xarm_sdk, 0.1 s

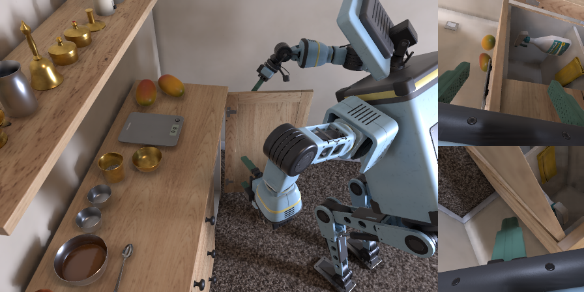R 669 113 756, 17 56 -81, -49 76 42, 0. L 306 483 783, 97 -23 -11, -11 2 -99, 110. Camera -258 1027 1687, 56 -43 -71, -61 -79 0
right.set_servo_cartesian([669.2, 112.9, 756.3, 152.5, 24.2, -159.0])
right.set_gripper_position(0)
left.set_servo_cartesian([305.9, 482.6, 783.3, -96.2, -0.3, -103.1])
left.set_gripper_position(847)

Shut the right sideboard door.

right.set_servo_cartesian([665.7, 115.1, 753.3, 152.5, 24.2, -159.1])
right.set_gripper_position(4)
left.set_servo_cartesian([303.3, 484.5, 786.2, -96.0, -0.3, -103.1])
